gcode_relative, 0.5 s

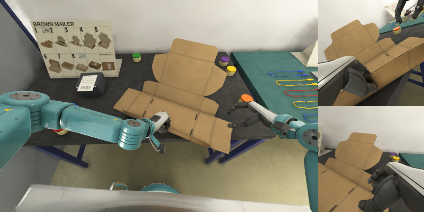R 405 -254 942, 11 62 -78, 99 -14 3, 47, tips 15 16 124, 21 77 126, 4 78 126. L 383 -11 858, 6 -30 -95, -93 33 -16, 0, tips 14 -41 124, 20 -52 124, 3 -53 125. Base. Head 4 54. Camera 134 5 1369, 59 4 -81, 7 -100 0

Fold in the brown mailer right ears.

T1 G91 G1 X52.3 Y-37.2 Z-37.0 A9.4 B-6.4 C-2.2 S47.4
T2 G91 G1 X3.3 Y-1.2 Z-1.5 A1.8 B5.5 C0.1 S0.0
T2 M100 (index) 0.3 -0.7 1.4
